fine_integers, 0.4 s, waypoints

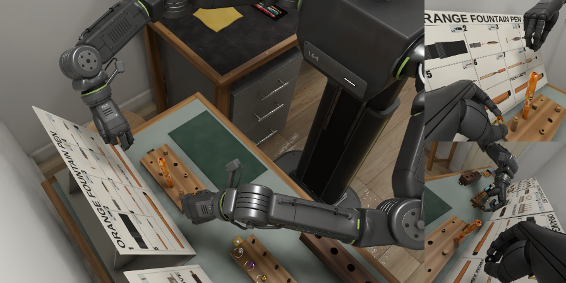R 624 -186 194, 0 0 -100, 6 100 0, 8, tips 12 29 104, 19 51 105, 5 50 104, -8 36 47, -18 35 43. L 565 -1 125, -27 -59 -76, -94 35 6, 7, tips 12 -24 104, 14 -50 105, 5 -37 59, -9 -34 53, -18 -33 48. Base. Camera 791 344 917, -37 -45 -81, -78 63 0
62440,-18626,19444,-1020,-31390,50,842,1244,2947,10407,1945,5065,10520,476,5032,10435,-829,3625,4692,-1829,3504,4299,56491,-63,12534,14476,-20256,4579,660,1168,-2405,10434,1385,-4956,10464,548,-3694,5949,-851,-3402,5267,-1753,-3276,4794,0,0,0

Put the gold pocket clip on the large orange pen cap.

62429,-18644,19441,-1020,-31389,50,0,1309,3934,10106,1872,4578,10377,475,4518,10220,-837,3646,4681,-1783,3428,4367,57680,-5017,19007,11672,-15716,6587,356,1233,-2703,10340,1385,-4855,10463,541,-3683,6018,-855,-3409,5241,-1728,-3277,4843,0,4,2
